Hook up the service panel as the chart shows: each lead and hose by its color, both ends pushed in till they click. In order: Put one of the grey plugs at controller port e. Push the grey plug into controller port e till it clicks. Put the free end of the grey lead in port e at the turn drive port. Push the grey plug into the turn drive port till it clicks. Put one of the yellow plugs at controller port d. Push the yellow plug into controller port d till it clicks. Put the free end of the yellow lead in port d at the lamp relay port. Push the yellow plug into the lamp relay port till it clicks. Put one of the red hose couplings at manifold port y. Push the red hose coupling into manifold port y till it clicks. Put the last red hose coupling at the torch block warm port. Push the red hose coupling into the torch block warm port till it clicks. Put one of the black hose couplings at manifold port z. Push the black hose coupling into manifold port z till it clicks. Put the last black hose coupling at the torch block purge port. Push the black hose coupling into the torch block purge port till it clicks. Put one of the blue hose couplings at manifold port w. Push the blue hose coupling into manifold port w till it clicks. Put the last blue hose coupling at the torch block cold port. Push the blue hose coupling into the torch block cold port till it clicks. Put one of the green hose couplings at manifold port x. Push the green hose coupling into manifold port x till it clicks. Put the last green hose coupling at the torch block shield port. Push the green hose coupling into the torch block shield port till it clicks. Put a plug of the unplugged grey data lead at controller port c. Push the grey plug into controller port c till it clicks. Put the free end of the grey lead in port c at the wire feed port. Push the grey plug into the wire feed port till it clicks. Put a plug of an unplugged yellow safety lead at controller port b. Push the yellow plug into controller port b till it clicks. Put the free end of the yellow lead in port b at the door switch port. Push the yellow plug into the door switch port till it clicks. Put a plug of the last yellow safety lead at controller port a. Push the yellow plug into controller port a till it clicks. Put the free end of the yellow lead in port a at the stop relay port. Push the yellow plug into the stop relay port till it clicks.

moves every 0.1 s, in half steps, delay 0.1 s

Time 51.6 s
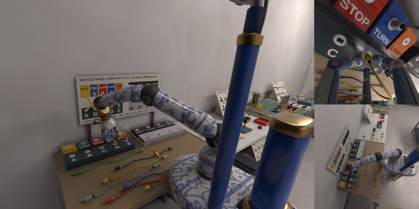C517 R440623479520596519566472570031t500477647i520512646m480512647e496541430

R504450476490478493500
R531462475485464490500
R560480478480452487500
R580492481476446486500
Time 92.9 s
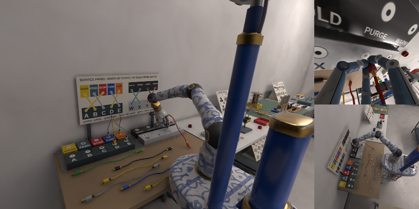C517 R525628543544589513578455544005t500496643i514505646m489505646e557547487

R496482485496502509500
R488480461496504521500
R483482436493506532500e567460489
R479490409488508540500t500501500e587462486
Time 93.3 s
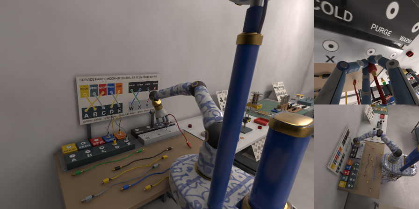C517 R522625535531595510584468543005t500496643i514505646m489505646e566540485

R473500393485508548500t501500500
R470504383484508549500i482499492
R470506379481510550500
R471510382480510552500m518497491
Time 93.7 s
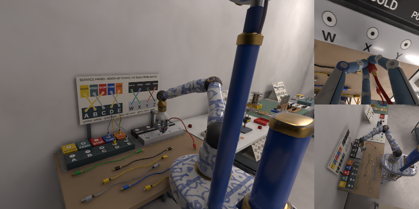C517 R515626514502600501591498540005t500495643i514505646m489505646e581535482

R468514385480510552500t500504498i484494492m514494492
R469522395478508550500
R470532405479508549500t500503498
R472542431483506539500i484496493m515495492
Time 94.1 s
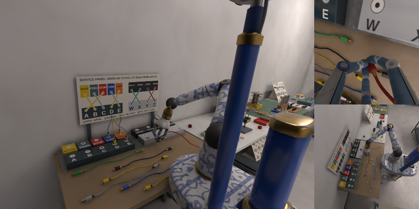C517 R507631488462592488586540531004t500496643i514503646m488504646e602540478

R475548452486504529500
R483542474492502516500
R491532489496502507500
R496516495498500503500i484497492
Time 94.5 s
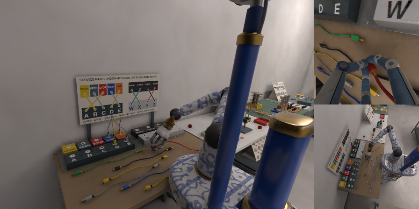C517 R502640481449585483580553526005t500496643i514503646m488503646e605549481

hold
Rm516496492
hold
Ri486496493m515495493
